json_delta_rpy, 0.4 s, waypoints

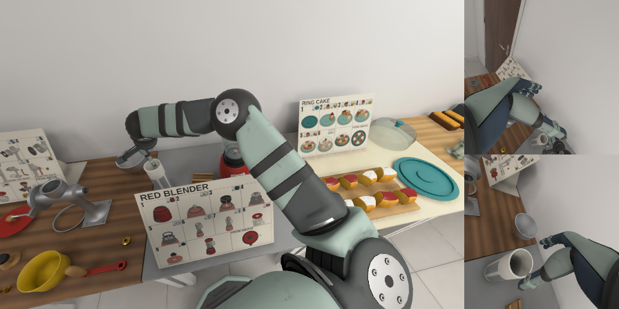R 626 41 236, 1 0 -100, 97 23 1, 78, tips 13 -6 105, 20 85 106, 5 84 106, -8 34 55. L 491 265 693, 55 -77 -33, -70 -64 32, 81, tips 13 10 103, 18 -89 104, 3 -89 105, -11 -90 102. Base. Head -28 49. Camera 123 -35 709, 58 -32 -75, -48 -88 0

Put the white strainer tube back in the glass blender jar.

{"right": {"position": {"x": -0.5, "y": 4.5, "z": -56.4}, "rotation": {"roll": 0.1, "pitch": 0.6, "yaw": 0.0}, "thumb": {"thumb_x": 0.3, "thumb_y": 0.2, "thumb_z": 0.1}, "index": {"index_x": -0.1, "index_y": 0.0, "index_z": 0.0}, "middle": {"middle_x": -0.1, "middle_y": 0.2, "middle_z": 0.0}, "ring": {"ring_x": 0.0, "ring_y": 0.5, "ring_z": 0.6}}, "left": {"position": {"x": 0.0, "y": -0.2, "z": 0.1}, "rotation": {"roll": 0.1, "pitch": -0.1, "yaw": 0.0}}, "base": {"forward": -0.1, "left": 0.1, "turn_left": 0.0}, "head": {"pan": 0.1, "tilt": 0.0}}
